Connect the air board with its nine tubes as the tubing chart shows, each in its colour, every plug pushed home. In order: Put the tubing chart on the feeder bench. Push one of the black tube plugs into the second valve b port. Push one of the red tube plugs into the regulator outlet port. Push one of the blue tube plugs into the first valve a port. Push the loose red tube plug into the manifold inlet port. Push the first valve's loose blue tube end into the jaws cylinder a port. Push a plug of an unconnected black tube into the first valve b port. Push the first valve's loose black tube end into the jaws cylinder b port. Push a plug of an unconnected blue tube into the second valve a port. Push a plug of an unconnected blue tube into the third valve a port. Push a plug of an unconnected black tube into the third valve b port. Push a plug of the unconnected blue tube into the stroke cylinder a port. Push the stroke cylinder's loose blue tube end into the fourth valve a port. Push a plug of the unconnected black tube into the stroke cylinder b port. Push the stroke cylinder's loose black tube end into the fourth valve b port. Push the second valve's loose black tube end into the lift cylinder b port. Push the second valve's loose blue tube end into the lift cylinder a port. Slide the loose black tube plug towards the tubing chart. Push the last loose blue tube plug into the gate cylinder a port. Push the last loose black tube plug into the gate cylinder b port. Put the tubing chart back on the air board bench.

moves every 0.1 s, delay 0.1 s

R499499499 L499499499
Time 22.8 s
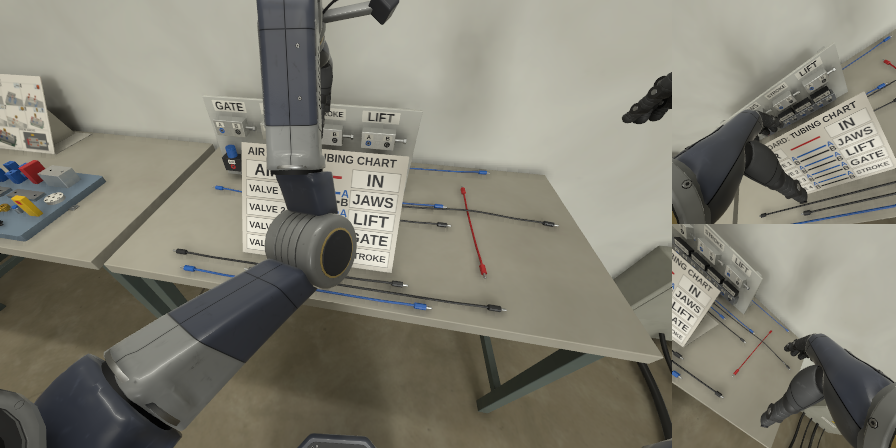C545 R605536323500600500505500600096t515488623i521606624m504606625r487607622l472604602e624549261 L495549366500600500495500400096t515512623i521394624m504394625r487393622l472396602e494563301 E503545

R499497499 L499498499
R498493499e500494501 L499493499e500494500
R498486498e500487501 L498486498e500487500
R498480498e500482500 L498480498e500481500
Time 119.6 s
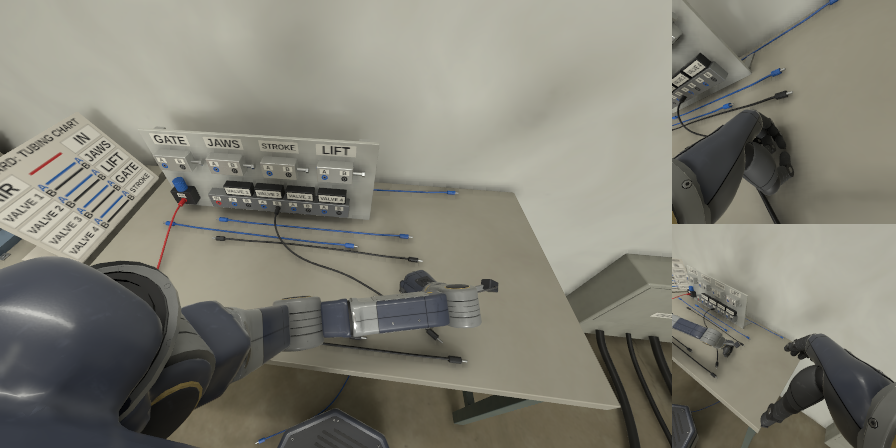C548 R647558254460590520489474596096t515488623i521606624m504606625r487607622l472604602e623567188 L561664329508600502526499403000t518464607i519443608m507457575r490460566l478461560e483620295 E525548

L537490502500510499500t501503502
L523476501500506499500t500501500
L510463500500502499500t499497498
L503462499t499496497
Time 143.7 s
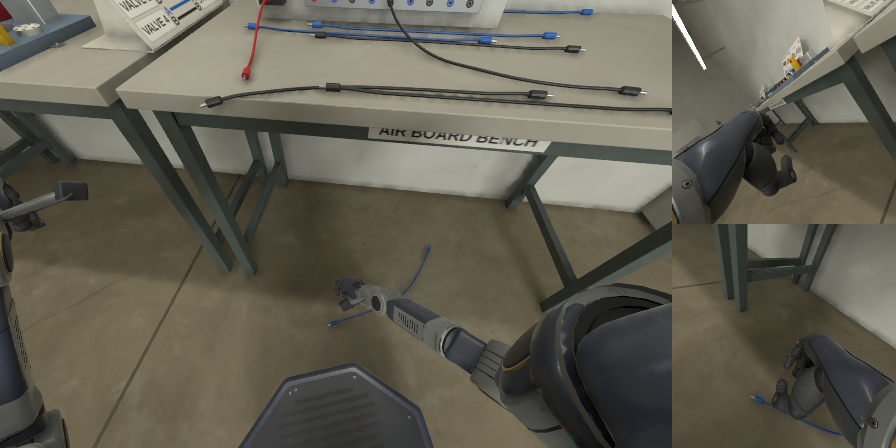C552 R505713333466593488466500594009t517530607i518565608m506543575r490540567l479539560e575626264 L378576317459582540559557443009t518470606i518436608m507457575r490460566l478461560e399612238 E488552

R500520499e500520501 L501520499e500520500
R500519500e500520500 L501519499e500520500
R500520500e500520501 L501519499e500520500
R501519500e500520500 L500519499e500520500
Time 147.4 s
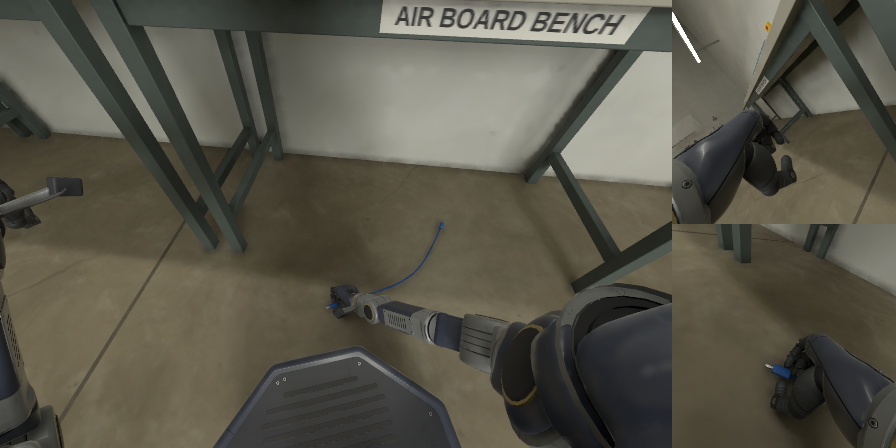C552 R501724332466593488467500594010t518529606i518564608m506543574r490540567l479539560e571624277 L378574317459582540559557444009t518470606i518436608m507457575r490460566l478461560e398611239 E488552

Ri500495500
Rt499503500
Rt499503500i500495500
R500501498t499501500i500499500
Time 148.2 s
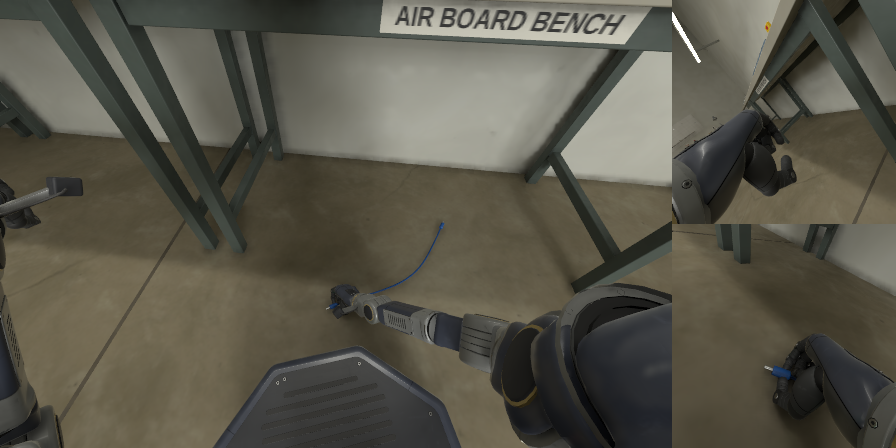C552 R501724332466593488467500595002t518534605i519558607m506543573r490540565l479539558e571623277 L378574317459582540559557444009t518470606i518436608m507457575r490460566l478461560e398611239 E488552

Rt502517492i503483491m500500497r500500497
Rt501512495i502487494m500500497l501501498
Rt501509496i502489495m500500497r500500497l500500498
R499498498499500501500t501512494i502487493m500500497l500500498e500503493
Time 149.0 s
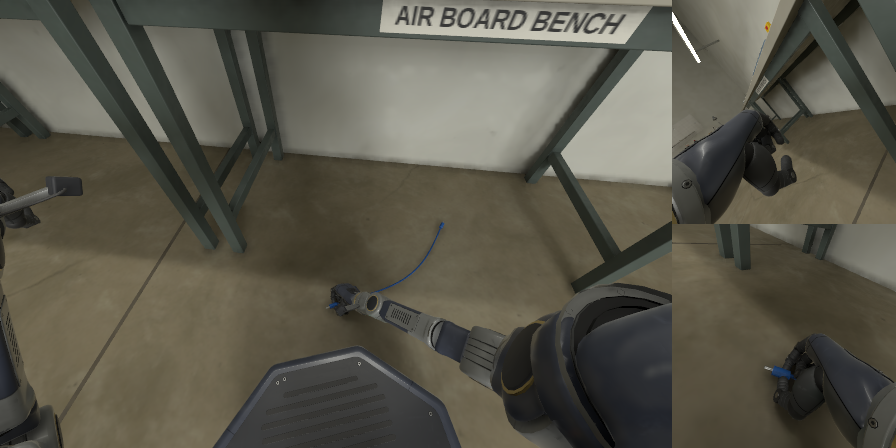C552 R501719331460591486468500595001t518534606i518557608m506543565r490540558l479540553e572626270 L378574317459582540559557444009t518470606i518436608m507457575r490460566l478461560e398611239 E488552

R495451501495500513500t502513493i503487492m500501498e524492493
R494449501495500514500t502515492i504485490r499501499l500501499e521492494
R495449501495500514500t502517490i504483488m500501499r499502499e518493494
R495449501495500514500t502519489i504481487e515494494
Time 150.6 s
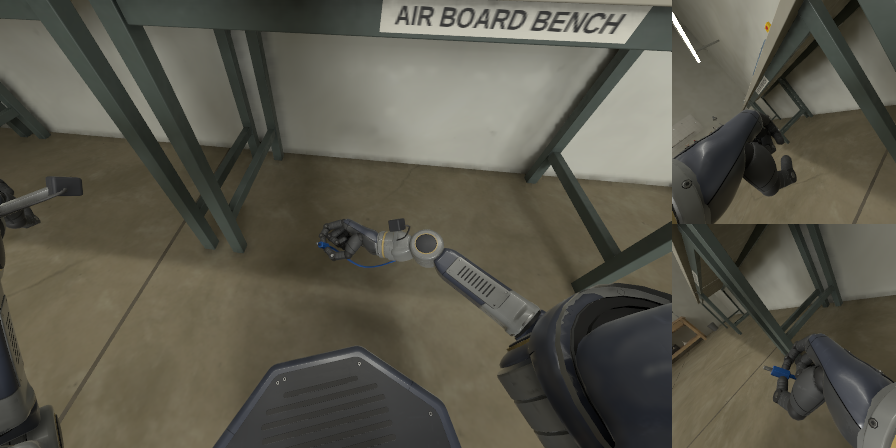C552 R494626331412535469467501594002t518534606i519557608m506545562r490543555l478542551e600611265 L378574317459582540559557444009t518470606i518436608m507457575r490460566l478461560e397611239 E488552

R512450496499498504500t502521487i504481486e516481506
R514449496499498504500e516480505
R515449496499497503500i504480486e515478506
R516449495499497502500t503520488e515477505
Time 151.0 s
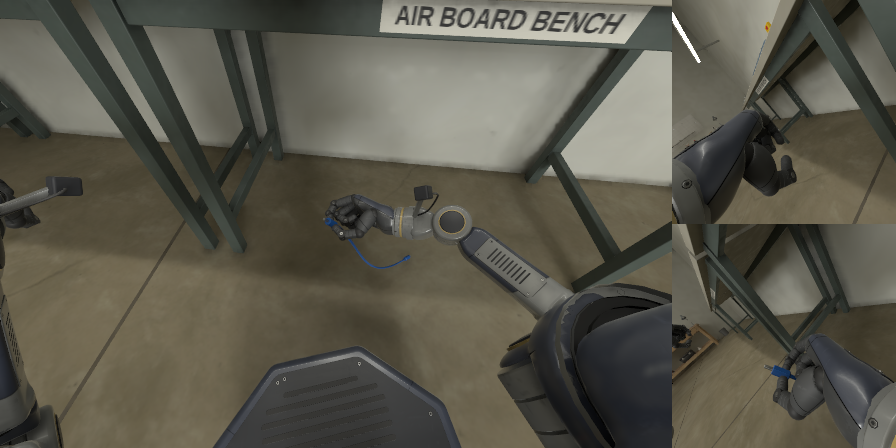C552 R499603329411529466464501593001t518535605i519557607m506545562r490543555l478542551e608602267 L378574317459582540559557444009t518470606i518436608m507457575r490460566l478461560e397611239 E488552

R515449494500498502500e513478505
R514450495500498502500e512479505
R515450496499497502500e510478507
R516450497e509478506
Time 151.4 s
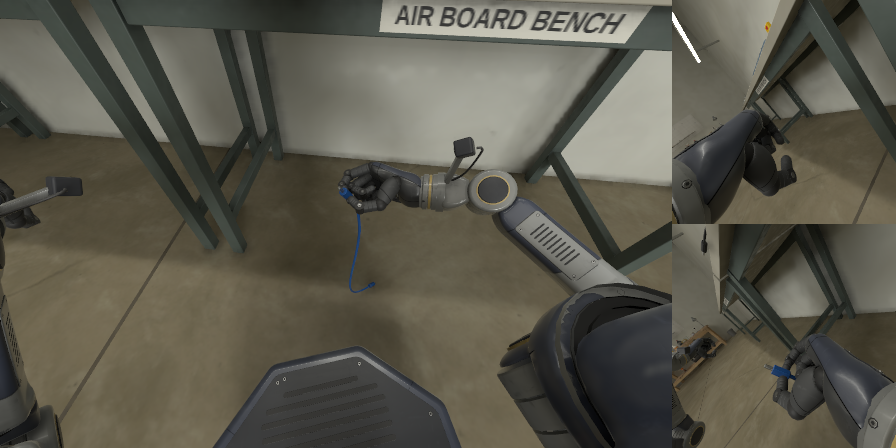C552 R506581327411527462461500592001t519535605i519557607m506545562r490543555l478542551e614591269 L378574317459582540559557444009t518470606i518436608m507457575r490460566l478461560e397611239 E488552

R517450497500498502500e508478505
R519450496500499502500
R523451496499501502500
R527453496499502502500e508480494
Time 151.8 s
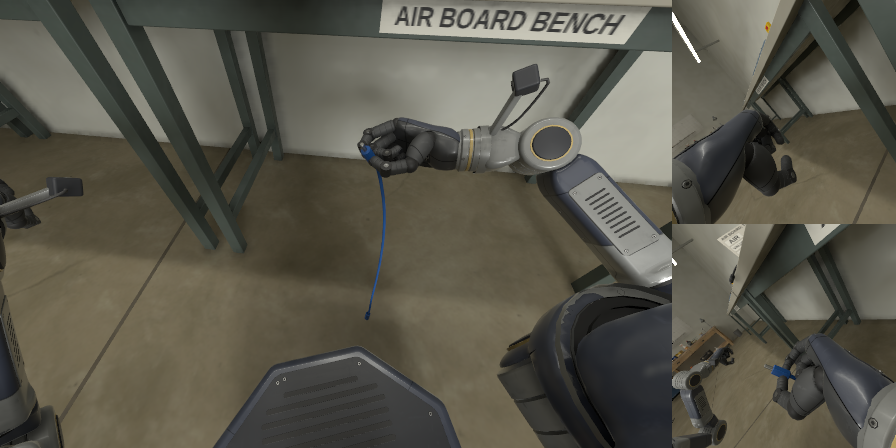C552 R512561326412525460459500591001t519535605i519557607m506545562r490543555l478542551e619581271 L378574317459582540559557444009t518470606i518436608m507457575r490460566l478461560e398611239 E488552

R530457496500504502500e509480487
R533461497500506501500e508487484
R538464496500508501500e504498485
R542467496500510502500e500506489
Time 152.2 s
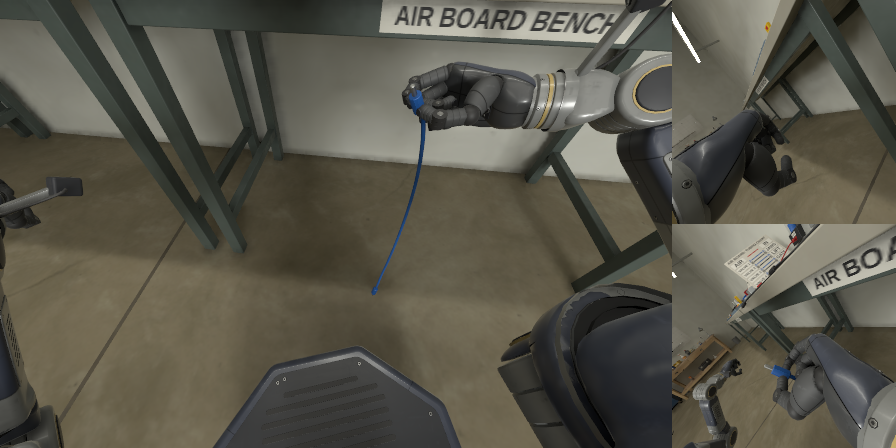C552 R525541324409524465464500593001t519535605i519557607m506545562r490543555l478542551e623572266 L378574317459582540559557444009t518470606i518436608m507457575r490460566l478461560e397611239 E488552

R544471497500511502500e499511491
R546475497500513501500e497513496
R548479496500515501500e496515497
R550483496501515501500e496514498
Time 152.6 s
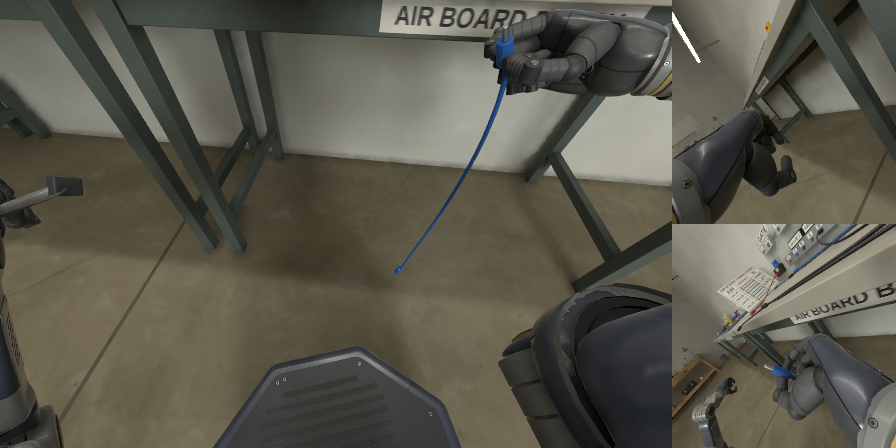C552 R546526323404522483483500598001t519535605i519557607m506545562r490543555l478542551e622576261 L378574317459582540559557444009t518470606i518436608m507457575r490460566l478461560e397611239 E488552

R550485496501516500500e498508496
R549486496500517500500e498506500
R550485496500517501500e498503505
R551485497500516501500e500498505
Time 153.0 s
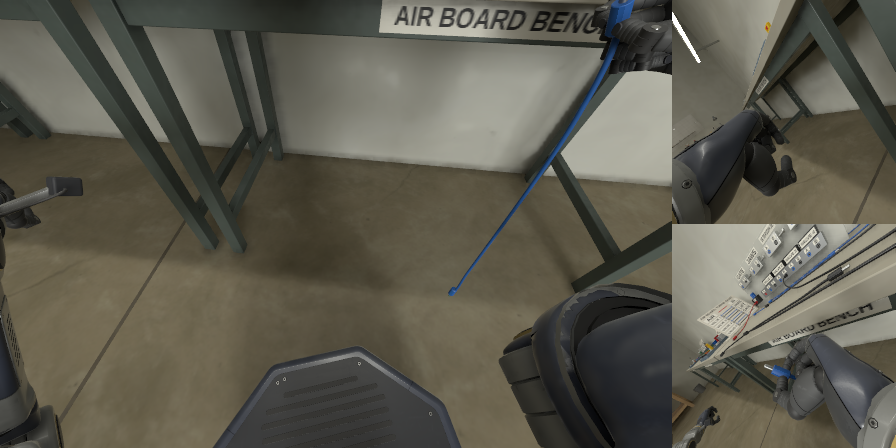C552 R569518322403521508508499600001t519535605i519557607m506545562r490543555l478542551e621580260 L378574317459582540559557444009t518470606i518436608m507457575r490460566l478461560e397611239 E488552

R550484497500516500500e503492500
R549484497500517500500e504488498
R549485497500517500500e504489495
R549486498500517500500e504489493
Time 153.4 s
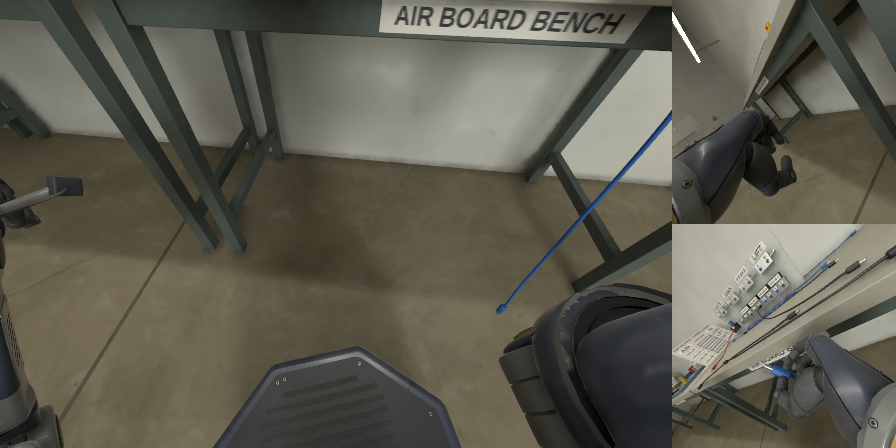C552 R591511322407520532532499595001t519535605i519557607m506545562r490543555l478542551e622578260 L378574317459582540559557444009t518470606i518436608m507457575r490460566l478461560e397611239 E488552

R550486497500517500500e504487495
R550485496501518500500e504485493
R550485496501518500500e504484492
R544487497500515500500e503485499
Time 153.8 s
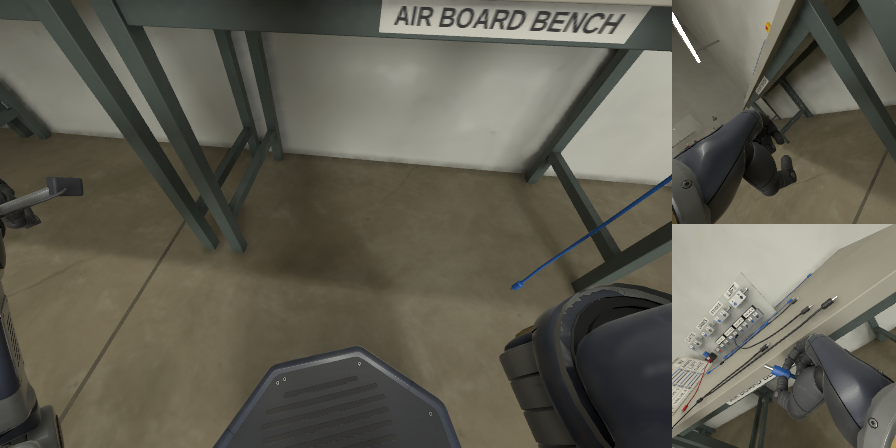C552 R614505321419519555556499583001t519535605i519557607m506545562r490543555l478542551e624572257 L378574317459582540559557444009t518470606i518436608m507457575r490460566l478461560e397611239 E488552

R524493499500508500500e501493503
R506498501500503500500e500498503
Rt503517491i504482488
Rt502513494i503486491m500500499l500501499
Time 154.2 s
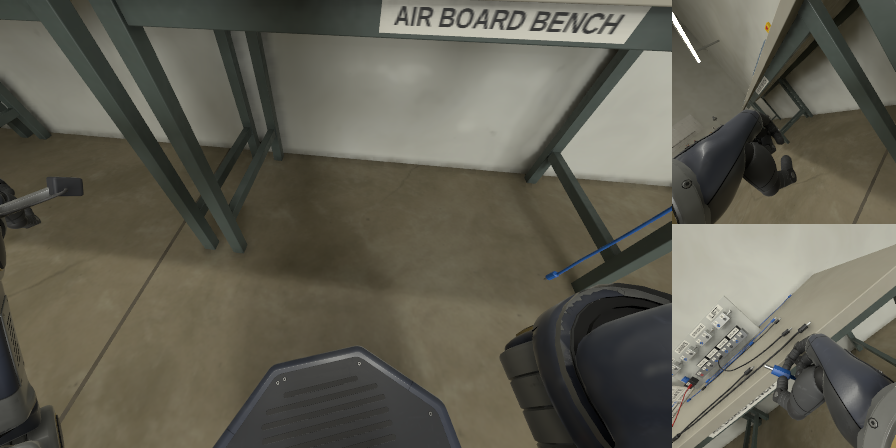C552 R626502321427518566567500575001t519535605i519557607m506545562r490543555l478542551e625568257 L378574317459582540559557443009t518470606i518436608m507457575r490460566l478461560e397611239 E488552

Rt502509497i502490494
Rt501508497
hold
R499499500m500500501l501499501
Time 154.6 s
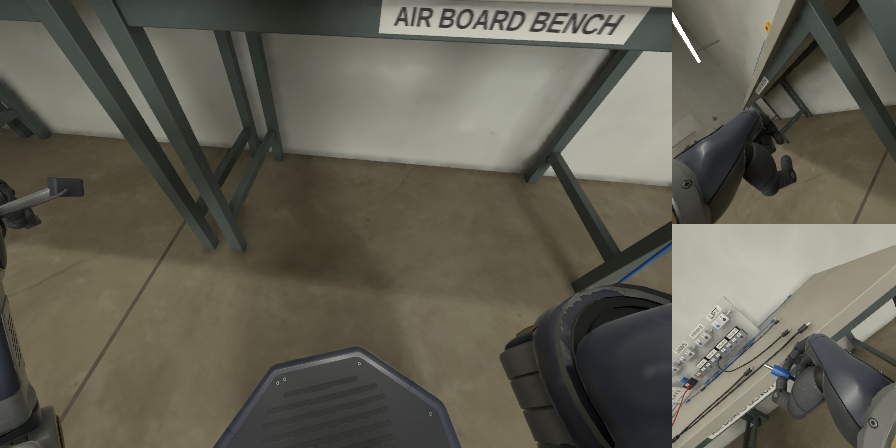C552 R626502321427518566567499574003t519534606i519557607m506545561r490544555l478543550e624568257 L378574317459582540559557444009t518470606i518436608m507457575r490460566l478461560e397611239 E488552

hold
R499499499
hold
hold
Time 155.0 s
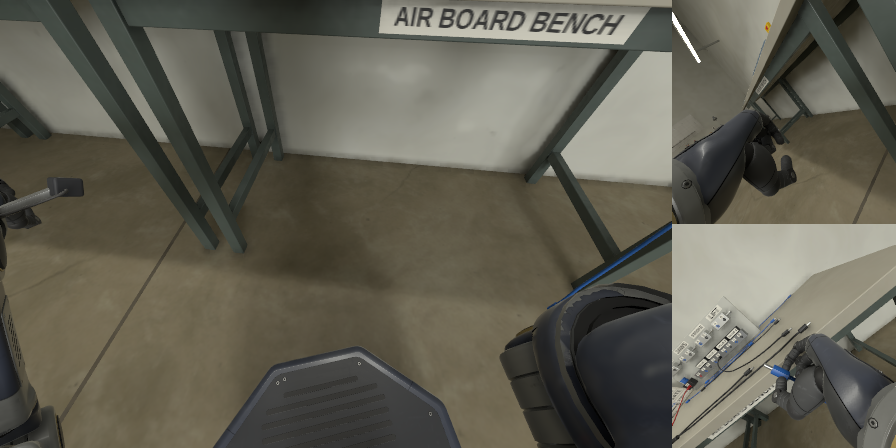C552 R626502321427518566567499574003t519533607i519557607m506545562r490544555l478542551e624568257 L378574317459582540559557444009t518470606i518436608m507457575r490460566l478461560e397611239 E488552

R521493498500507500500
R543487496500514500500e502485498
R548485494500517500500t501511495e502482500 L500499499
R545486496500517501500t501513493i502488492r500500501e501484502
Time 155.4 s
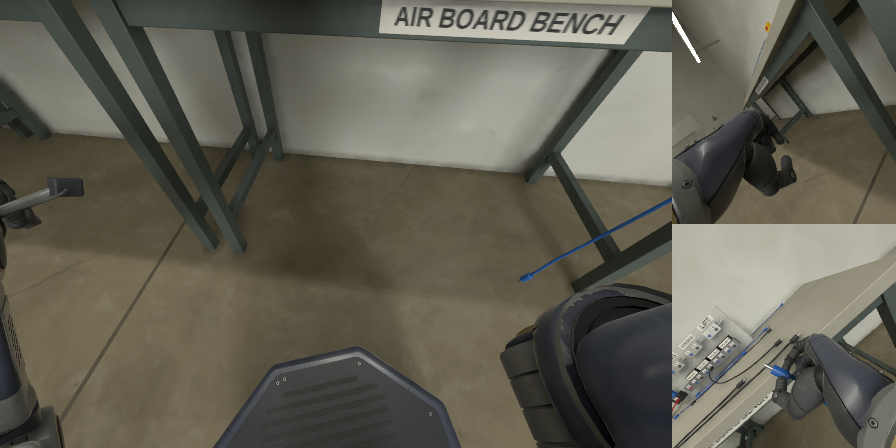C552 R636499320434518573574500567003t519533607i519557607m506545562r490544555l478542551e625564257 L378574317459582540559557444009t518470606i518436608m507457575r490460566l478461560e397611239 E488552

R538487497501514501500t501516492i502486491e500487506
R528490499501510500500t501518490i503484490
R515494500500506500500t502520489i504483489
R504497499t502519489r500500499
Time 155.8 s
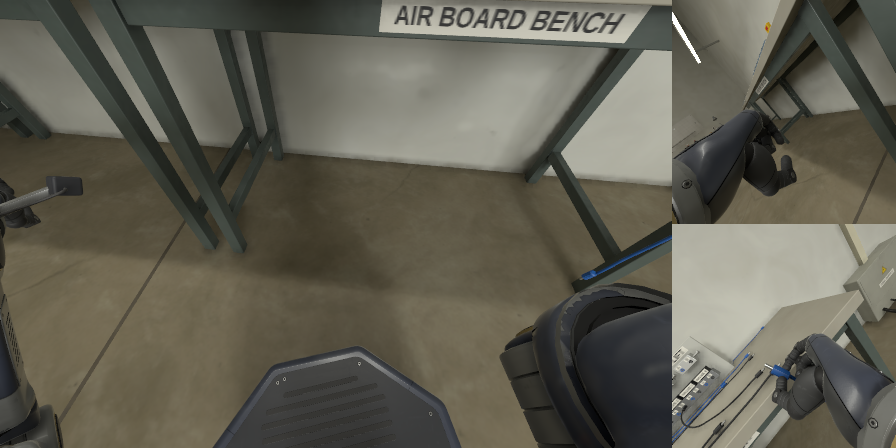C552 R652494320449517584586500552002t519534606i519557607m506545562r490543556l478542551e625557258 L378574317459582540559557443009t518470606i518436608m507457575r490460566l478461560e397611239 E488552

Rt502516491i503485490
R500499499t501512494i502488493m500500499l500501499
Rt501509496i502491495
hold
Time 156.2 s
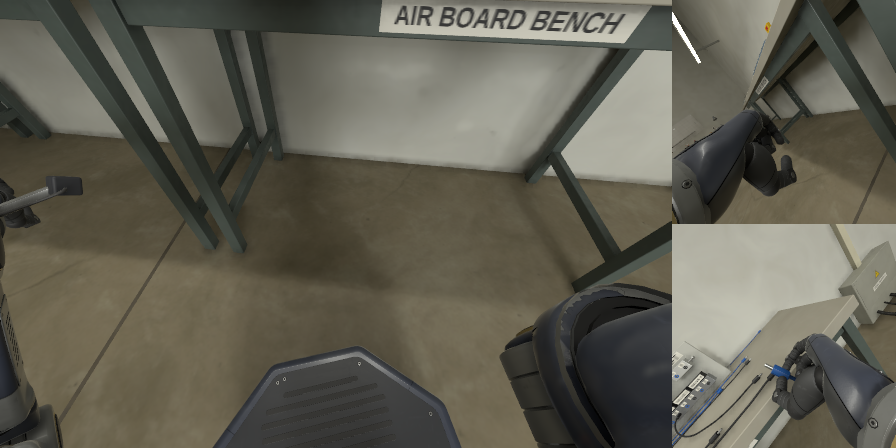C552 R655493320452518586587501549002t519534606i519557607m506545562r490543556l478542551e625557258 L378574317459582540559557443009t518470606i518436608m507457575r490460566l478461560e397611239 E488552

Ri496490494m500500501l500500501
hold
Rt502510495i502491495
R499497499 L500498499
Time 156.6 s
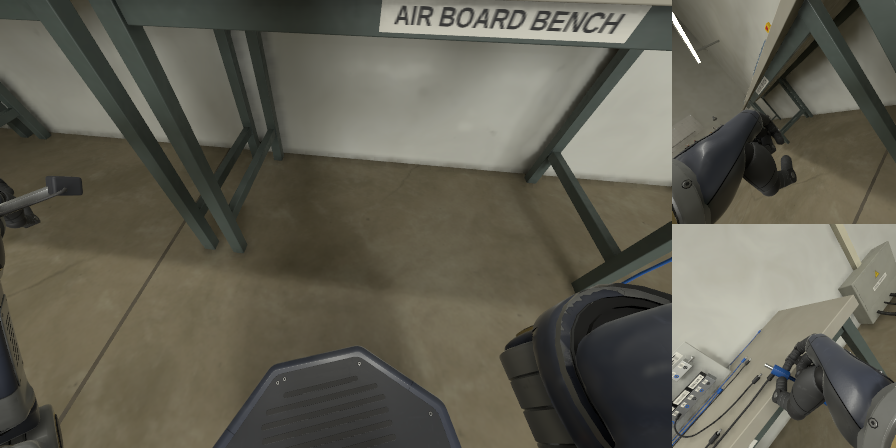C552 R655493320452518586587501549003t519533607i518557607m506545562r490543555l478542551e625557258 L378574317459582540559557444009t518470606i518436608m507457575r490460566l478461560e397611239 E488552

R499494499e500495500 L500495499e500495500
R499491499e500492500 L499491500e501491499
R500488499e500489500 L499488499e502488499
R500484499e500485500 L500486499e501486499
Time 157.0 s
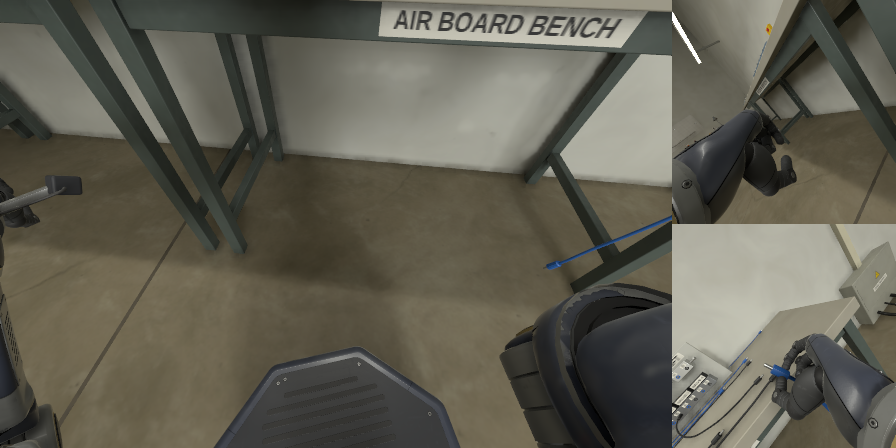C552 R655493320452517586587501549003t520534606i520557607m506545563r490543555l478542551e625557258 L378573317459582540559558444009t518470606i518436608m507457575r490460566l478461560e397610240 E488552

R499481499e500482500 L500482499e500482500
R499478499e500479500 L499478500e499479501
R499475499e500476500 L500475500e497476502
R499473499e500474501 L500475499e497475503
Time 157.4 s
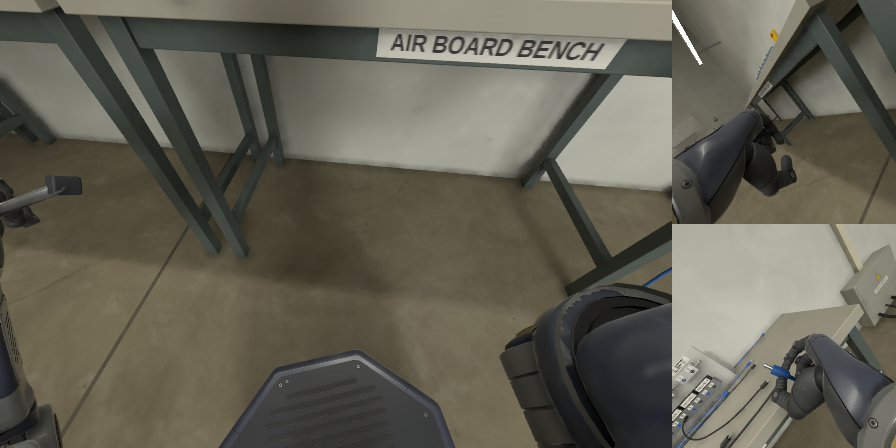C552 R655493320452517586587501549003t520534606i520557607m506545563r490543555l478542551e625556258 L378573317459582540559558444009t518470606i518436608m507457575r490460566l478461560e397610240 E488552

R500475499e500476501 L499477499e498478502
R500479499e500480500 L499479499e499480501
R499481498e500483500 L500482499e501482499
R499481498e500482500 L500482499e501482499
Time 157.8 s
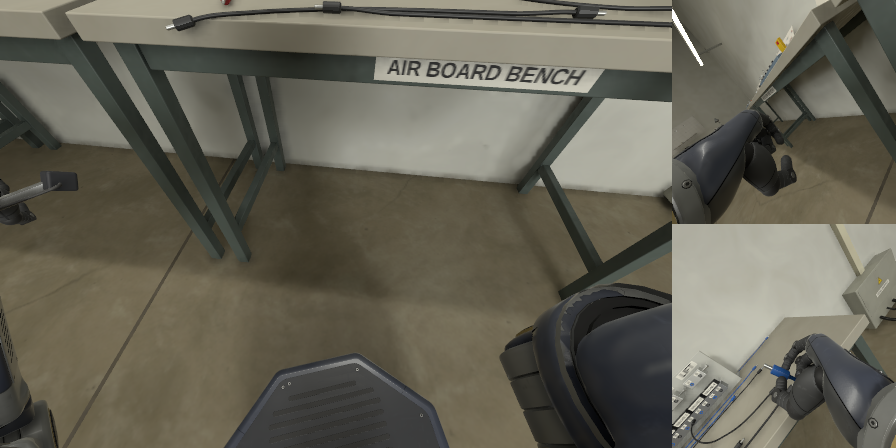C552 R655492320452518586587501549003t520534606i520557607m506545563r490543555l478542551e625555258 L378572317459582540559557444009t518470606i518436608m507457575r490460566l478461560e396609241 E488552

R499479499e500480500 L499480499e500480500
R499480499e500481500 L499480499e500480500
R499479499e500480500 L500480499e500480500
R500480499e500481500 L500480499e501481500
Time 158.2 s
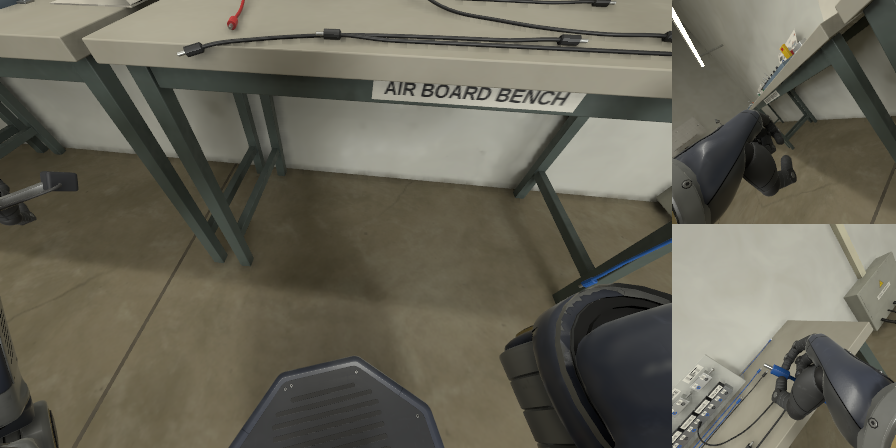C552 R655492320452518586587501549003t520534606i520557607m506545563r490543555l478542551e625555258 L378572317459582540559557443009t518470606i518436608m507457575r490460566l478461560e396609240 E488552

R500478499e500480500 L499479499e500480500
R499479499e500480500 L499480500e500480500
R499480499e500481500 L499481499e501481499
R499479498e500480500 L500480499e500480500
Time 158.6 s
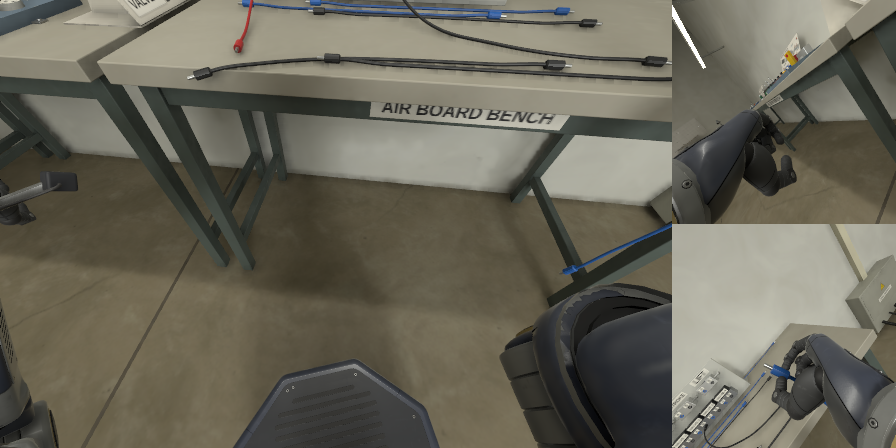C552 R655492320452517586587501549003t520534606i520557607m506545563r490543555l478542551e625555258 L378572317459582540559557444009t518470606i518436608m507457575r490460566l478461560e396609241 E488552

R500479498e500480500 L500479499e500480500
R500478499e500479500 L500479499e500479501
R499479499e500480500 L500480499e500480500
R499480499e500481500 L499481499e500481499
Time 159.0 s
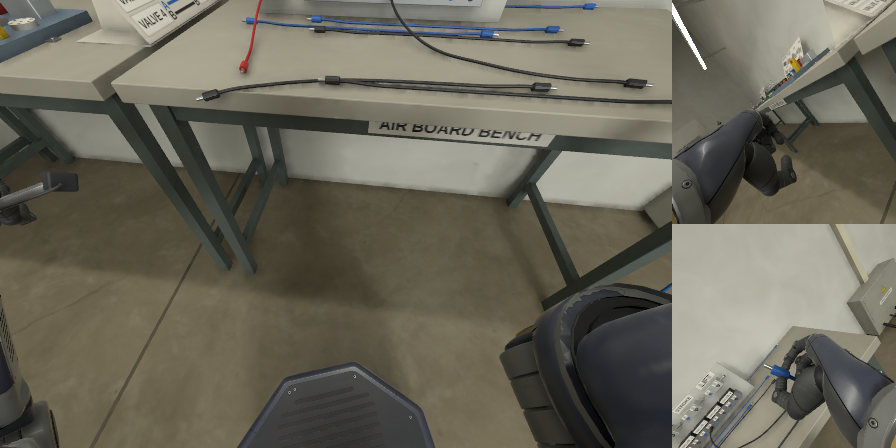C552 R655492320452517586587501549003t520534606i520557607m506545563r490543555l478542551e625555258 L378572317459582540559557443009t518470606i518436608m507457575r490460566l478461560e396609241 E488552

R499480499e500482500 L499481499e501481499
R499479499e500480500 L499480499e500480500
R499480498e500481500 L500480499e500481500
R500479498e500480500 L500480499e500480500
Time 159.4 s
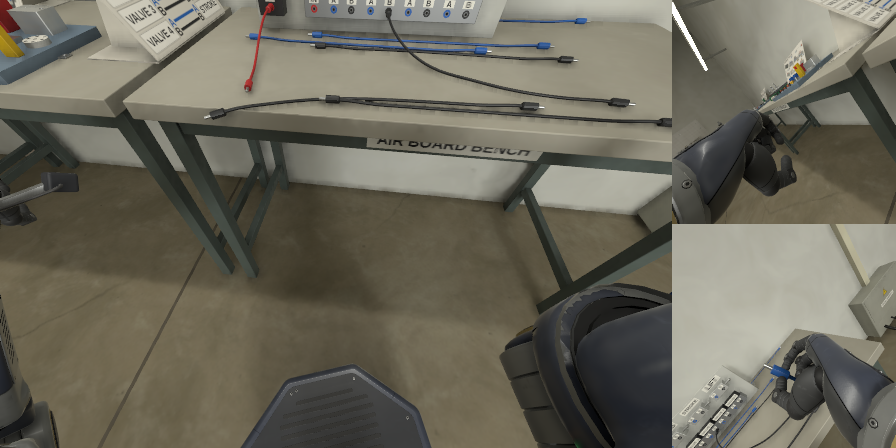C552 R655492320452517586587501549003t520534606i520557607m506545563r490543555l478542551e625555258 L378572317459582540559557443009t518470606i518436608m507457575r490460566l478461560e396609240 E488552

R500478499e500479500 L500480499e500480500
R499479499e500480500 L499480499e500480500
R499480499e500481500 L499480499e500480500
R499479498e500480500 L499479499e500480501
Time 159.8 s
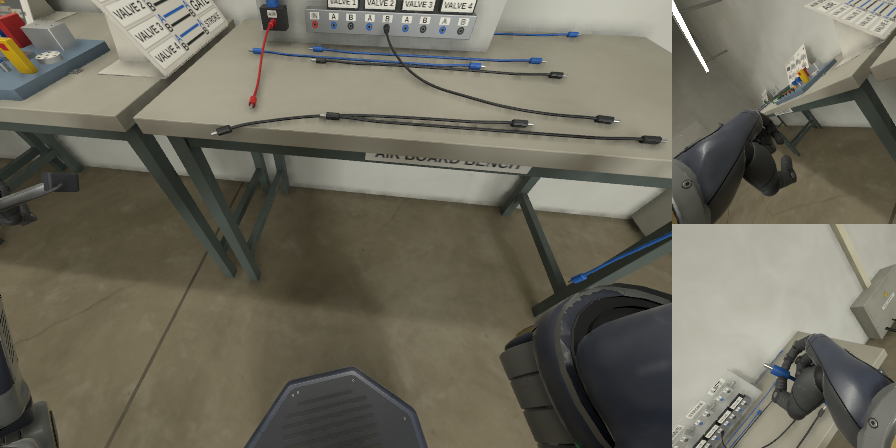C552 R655492320452518586587501549003t520534606i520557607m506545563r490543555l478542551e625554258 L378572317459582540559557443009t518470606i518436608m507457575r490460566l478461560e396608240 E488552

R499480498e500481500 L499480499e501481500
R499479499e500480500 L499480499e500480500
R500479499e500480501 L500481499e500481499
R499479498e500480501 L500481499e500480500
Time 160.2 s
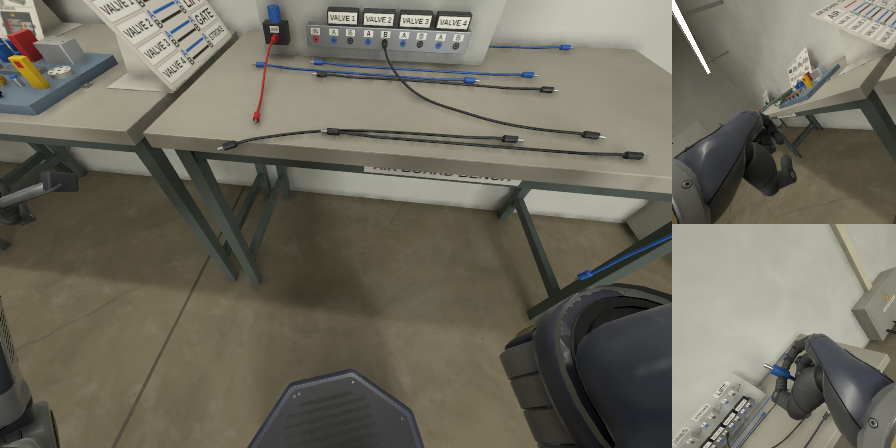C552 R655492320452518586587501549003t520534606i520557607m506545563r490543555l478542551e625555258 L378572317459582540559557443009t518470606i518436608m507457575r490460566l478461560e396609240 E488552

R499480498e500481500 L499480499e500481500
R499481499e500482500 L499481499e501481500
R499483499e500484500 L500484499e503483498
R499486499e500487500 L500487499e505487496
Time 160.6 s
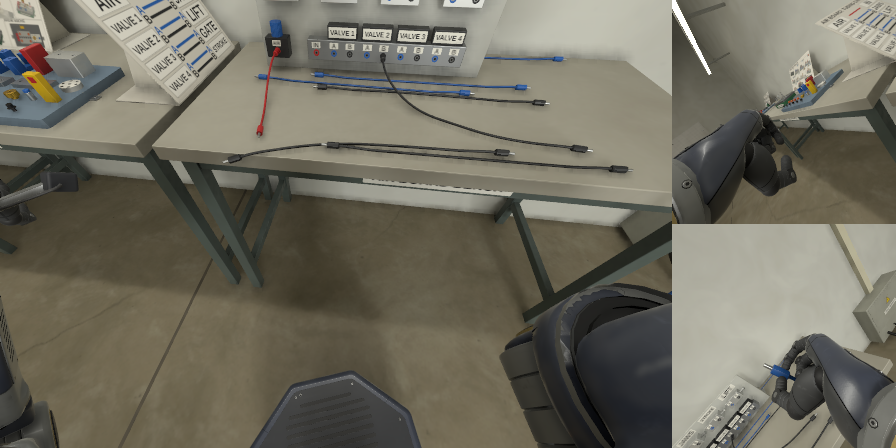C552 R655492320452518586587501549003t520534606i520557607m506545563r490543555l478542551e625555258 L378572317459582540559557443009t518470606i518436608m507457575r490460566l478461560e396609240 E488552

R500490499 L499491499e503491497
R500494498 L499495499e500495499
hold
hold
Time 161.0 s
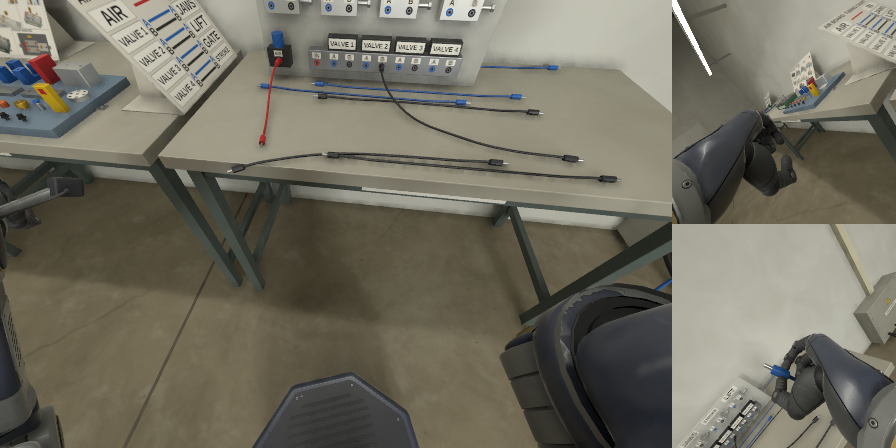C552 R655494320452518586587501549003t520534606i520557607m506545563r490543555l478542551e625557258 L378574317459582540559557444009t518470606i518436608m507457575r490460566l478461560e397611239 E488552

hold
hold
R499497499 L500497499
R499493499e500495500 L500494499e500494500
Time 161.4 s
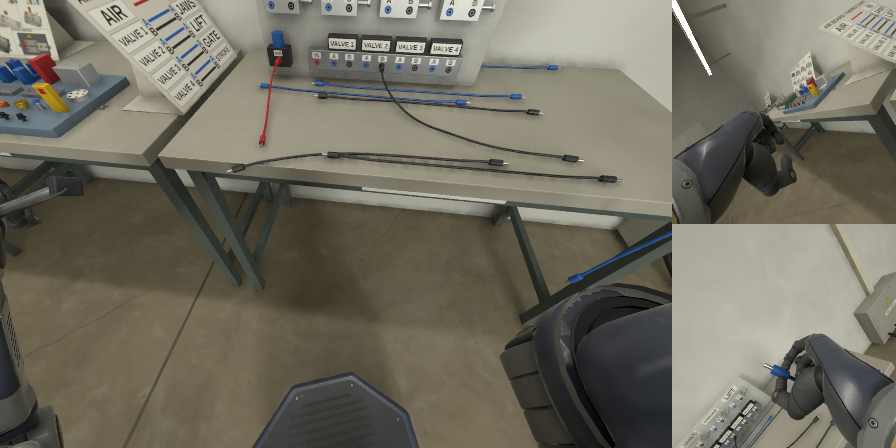C552 R655494320452518586587501549003t520534606i520557607m506545563r490543555l478542551e625557258 L378574317459582540559557444009t518470606i518436608m507457575r490460566l478461560e397611239 E488552

R499489499e500490500 L499490499e501490499
R499485498e500486500 L499486498e501486499
R499481498e500482500 L499482498e500482500
R499477498e500478500 L499477499e498478502
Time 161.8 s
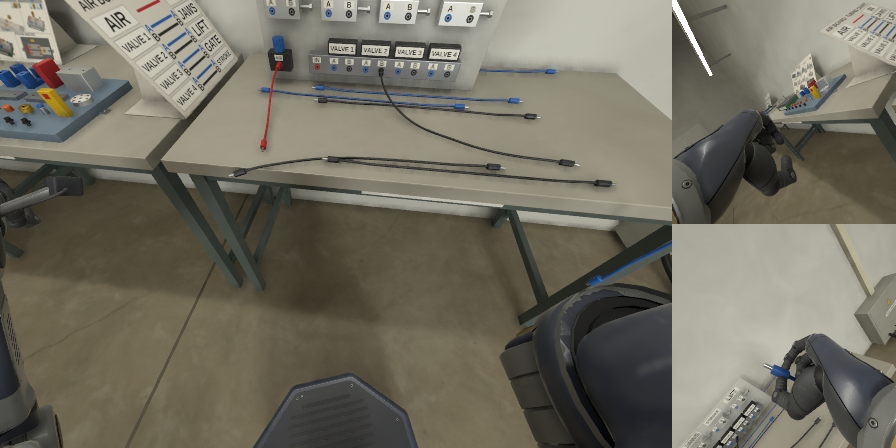C552 R655493320452517586587501549003t520534606i520557607m506545563r490543555l478542551e625557258 L378574317459582540559557444009t518470606i518436608m507457575r490460566l478461560e397611239 E488552

R499474498e500475500 L499474499e496475504
R499475499e500476500 L499476499e497477503
R499478499e500479500 L499480499e500480501
R499480498t502510495i500491496e500481500 L500481499e500481500
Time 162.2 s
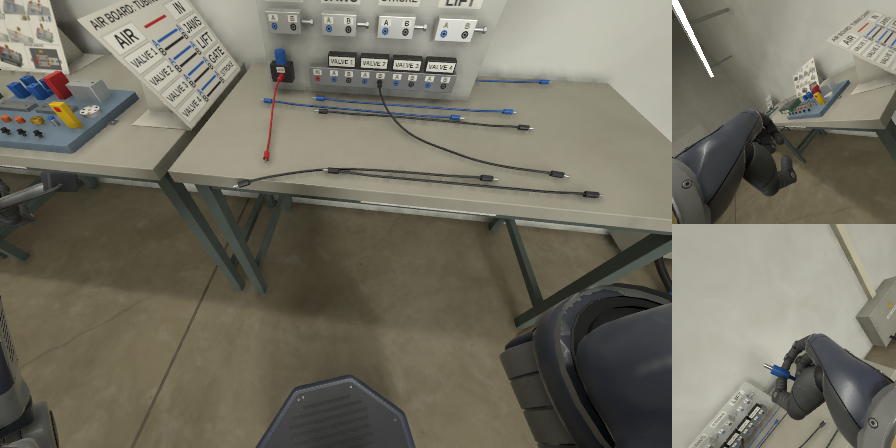C552 R655492320452518586587501549003t520534606i520557607m506545563r490543555l478542551e625555258 L378572317459582540559557443009t518470606i518436608m507457575r490460566l478461560e396609240 E488552

R500479498e500481501 L500480499e500480500
R500478499e500480501 L499479498e500479500
R499480499e500481500 L499480498e501480499
R498480498e500481500 L499480499e500480500
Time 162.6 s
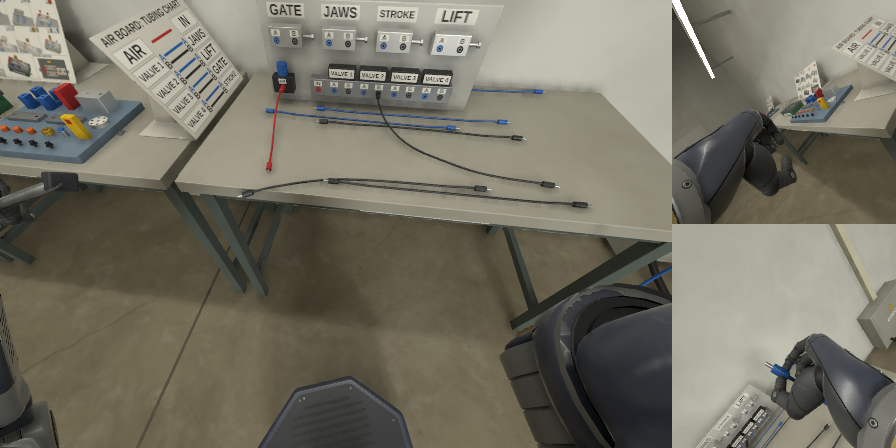C552 R655492320452517586587501549003t521534606i518557608m506545563r490543555l478542551e625555258 L378572317459582540559557443009t518470606i518436608m507457575r490460566l478461560e396609240 E488552

R499479498e500481500 L499480499e500481500
R499478499e500479500 L499480499e500480501
R499479499e500480500 L500480499e500480500
R499479498e500480500 L500479499e500479500
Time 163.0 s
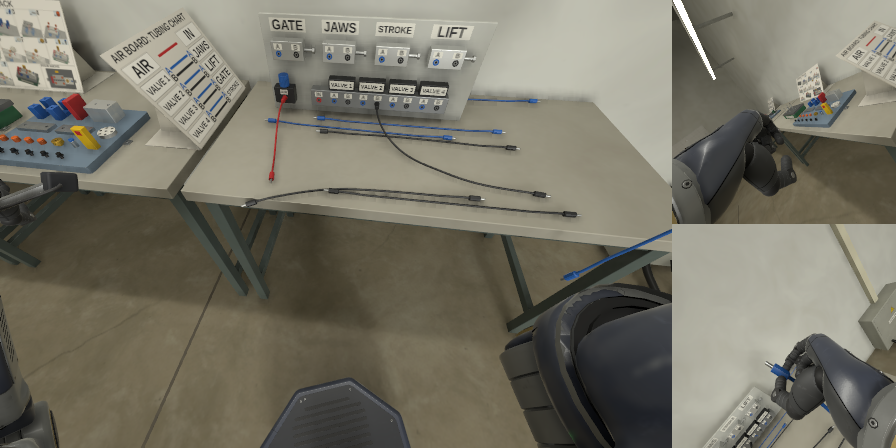C552 R655492320452517586587501549003t521534606i518557608m506545563r490543555l478542551e625555258 L378572317459582540559557443009t518470606i518436608m507457575r490460566l478461560e396609240 E488552

R499478498e500479500 L499479498e500479500
R499479498e500480500 L499480498e501481500
R499480498e500481500 L499480499e500481500
R499479498e500480500 L499480499e500480500
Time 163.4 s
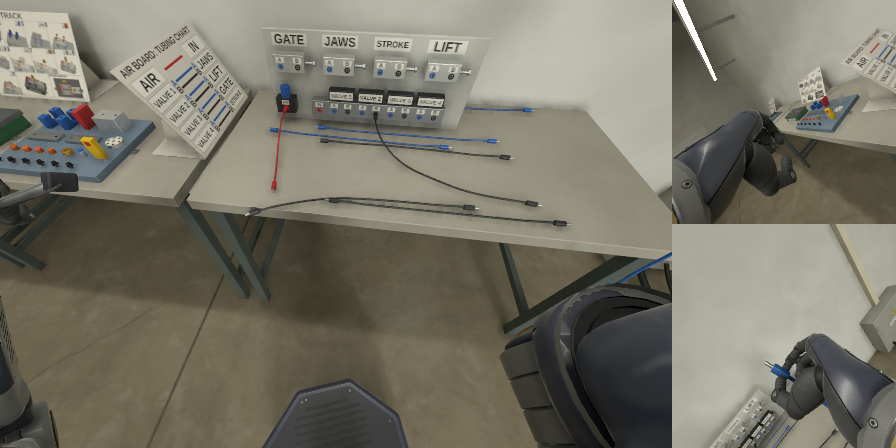C552 R655492320452517586587501549003t521534606i518557608m506545563r490543555l478542551e625555258 L378572317459582540559557443009t518470606i518436608m507457575r490460566l478461560e396609240 E488552

R499479499e500480500 L499480499e500480500
R499479499e500480500 L500480499e500480500
R499479498e500480500 L500480499e500480500
R500479498e500480500 L499480498e500480500
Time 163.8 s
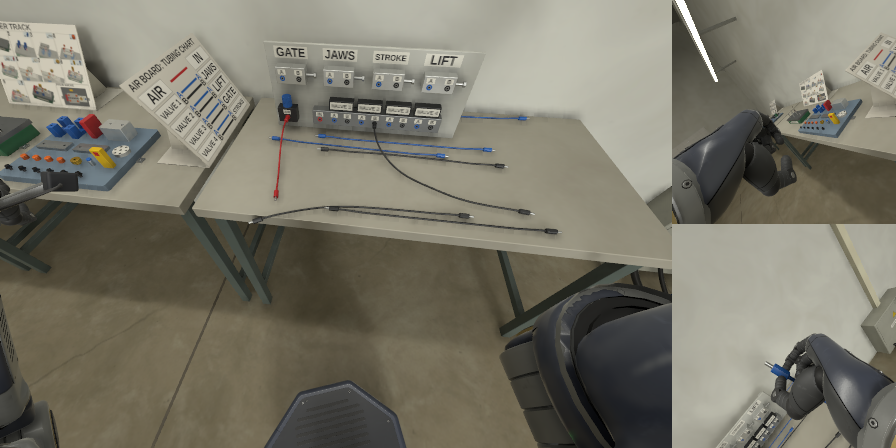C552 R655492320452518586587501549003t521534606i518557608m506545563r490543555l478542551e625555258 L378572317459582540559557443009t518470606i518436608m507457575r490460566l478461560e396609240 E488552

R500480498e500481500 L499480498e500481500
R499480498t500510495e500482501 L499481499e500481500
R498481498e500482501 L499482499e501482499
R499484499e500485500 L499485498e503484497
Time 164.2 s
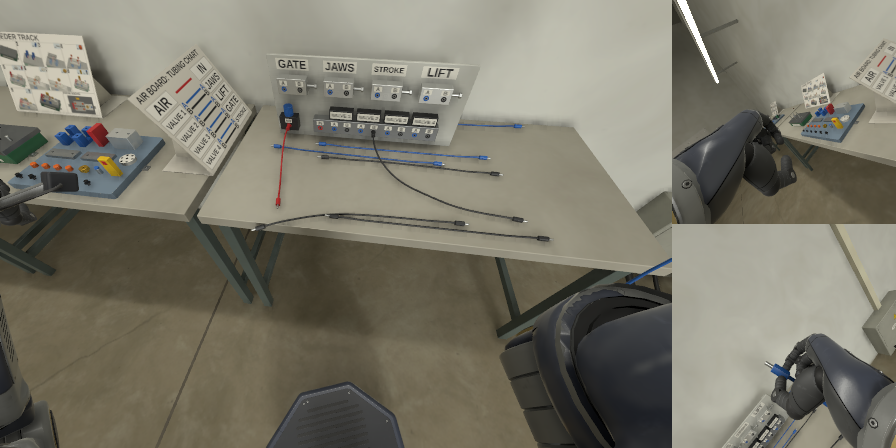C552 R655492320452517586587501549003t521534606i518557608m506545563r490543555l478542551e625555258 L378572317459582540559557443009t518470606i518436608m507457575r490460566l478461560e396609240 E488552

R499488499e500489500 L499489498e505488496
R499493498 L499493499e503493498
L500497499
hold
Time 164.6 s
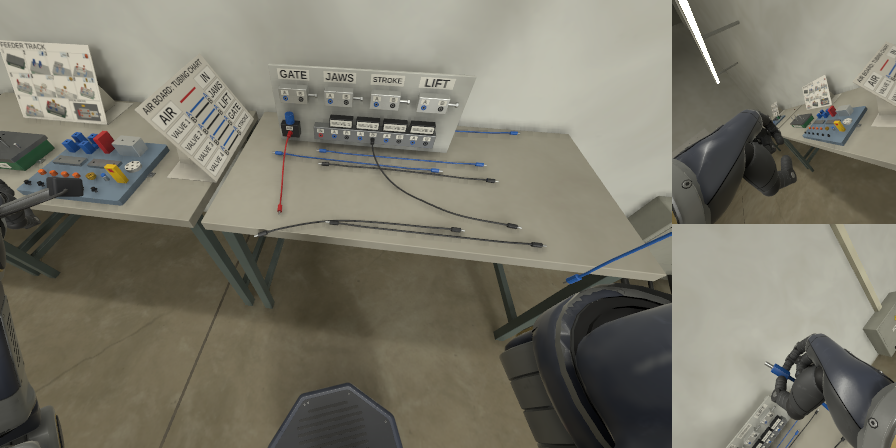C552 R655494320452517586587501549002t520534606i518558608m506545563r490543555l478542551e625557258 L378574317459582540559558444009t518470606i518436608m507457575r490460566l478461560e397611239 E488552

hold
R499497498
Rt499509496i502490494
hold
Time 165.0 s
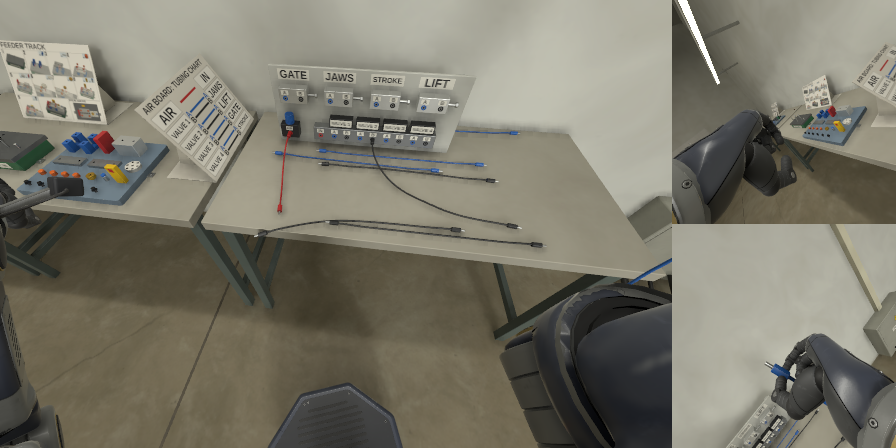C552 R655494320452518586587501549002t520534606i518558608m506545563r490543555l478542551e625557258 L378574317459582540559557443009t518470606i518436608m507457575r490460566l478461560e397611239 E488552

R499499498
hold
hold
E497500
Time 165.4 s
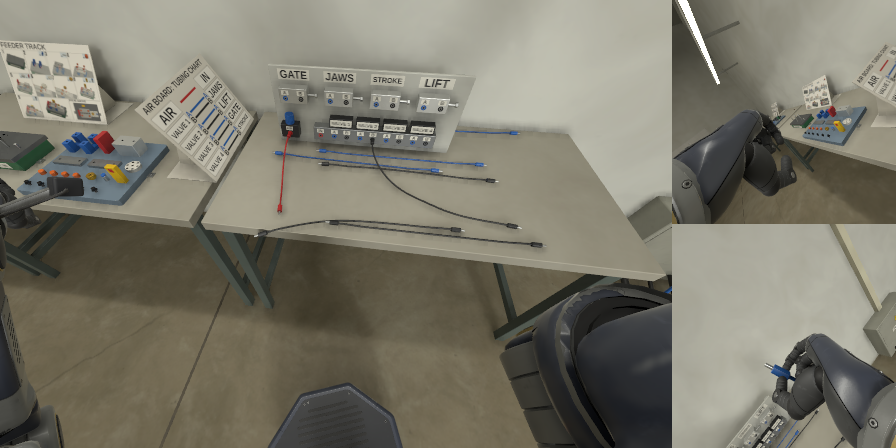C552 R655494320452517586587501549002t519534606i518557608m506545563r490543555l478542551e625557258 L378574317459582540559557444009t518470606i518436608m507457575r490460566l478461560e397611239 E488552

E480499
E452497
E422495
E404493
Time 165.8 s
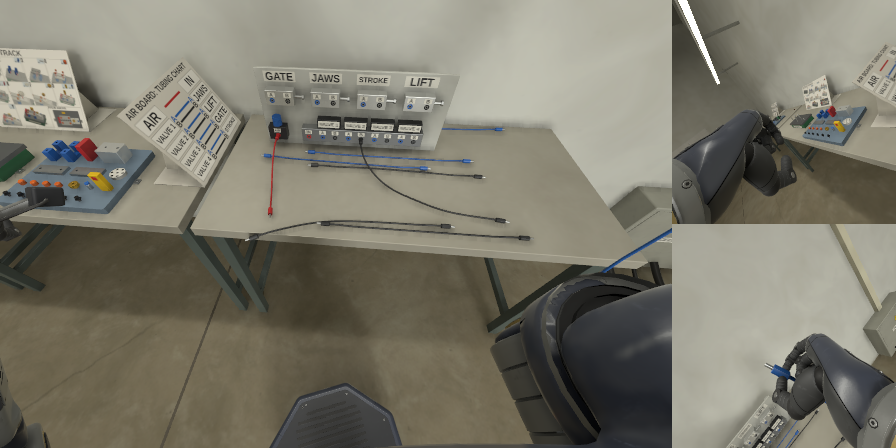C552 R647494332445518582583501555002t519534606i518557608m506545563r490543555l478542551e623557267 L371574307456582536563557448009t518470606i518436608m507457575r490460566l478461560e397611231 E484552

E407494
E431495
hold
hold
